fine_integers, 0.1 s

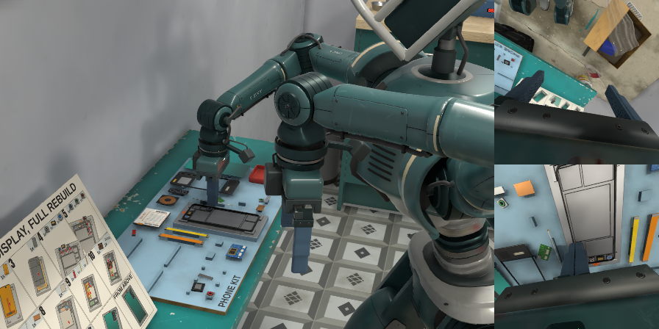R 396 -336 830, 0 0 -100, 31 95 0, 0. L 307 282 1098, 0 0 -100, 0 100 0, 110. Base. Camera 456 1147 1625, -8 -90 -43, -100 7 4
39629,-33567,82999,4989,31004,0,0,30700,28191,109778,3,-31405,2,11000,0,0,0

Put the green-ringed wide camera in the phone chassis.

35963,-35726,83799,4176,31124,1,2000,30648,28203,109828,7,-31413,0,11000,-19,-4,-1
